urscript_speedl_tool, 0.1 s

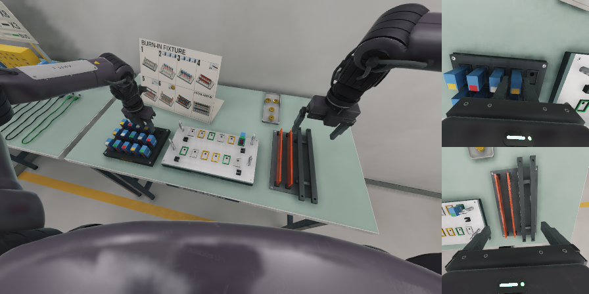R 302 401 317, 0 100 0, 97 0 -24, 110. L -327 548 454, 0 100 0, 97 0 -23, 31. Base. Camera 603, 0 84 54, 100 0 0

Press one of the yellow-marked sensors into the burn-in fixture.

speedl(in_tool([0.000, 0.000, 0.000, 0.00, 0.00, 0.00]), a=5) # right
rq_move(0) # right
speedl(in_tool([-0.006, 0.007, 0.000, 0.00, 0.00, 0.00]), a=5) # left
rq_move(255) # left
set_base([0.000, 0.000, 0.00])
